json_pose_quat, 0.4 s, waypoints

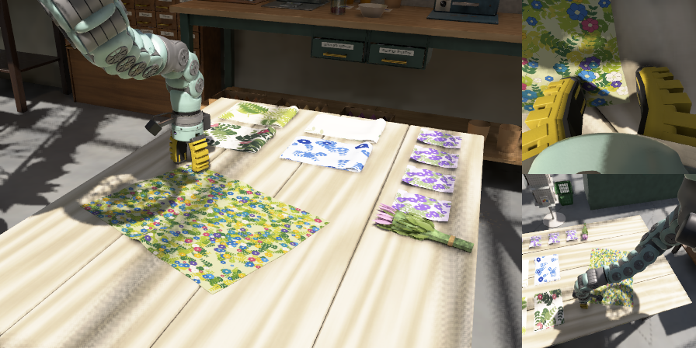R 505 263 14, 0 0 -100, -41 91 0, 47. Camera 233 -797 513, 35 83 -44, 92 -39 2
{"arm": {"position": [0.505, 0.263, 0.014], "rotation": [0.001, -0.211, 0.978, -0.002], "gripper": 0.047}}

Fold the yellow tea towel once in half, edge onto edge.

{"arm": {"rotation": [0.002, -0.210, 0.978, -0.001], "gripper": 0.046}}
